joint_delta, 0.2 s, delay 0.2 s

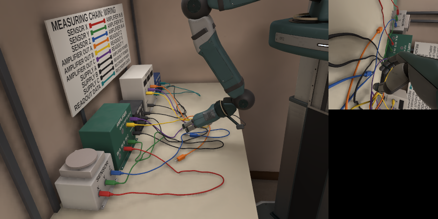R joints 42 90 121 -93 -61, 323 -266 50, 6 -76 -64, 100 4 5, 40, tips 15 20 124, 24 74 125, 7 75 125. Torso joints 849. Base. Camera 751 503 567, -34 -83 -44, -91 41 -9

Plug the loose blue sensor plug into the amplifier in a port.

R499513486499502499t500500500i500499500m500499500 B500500500
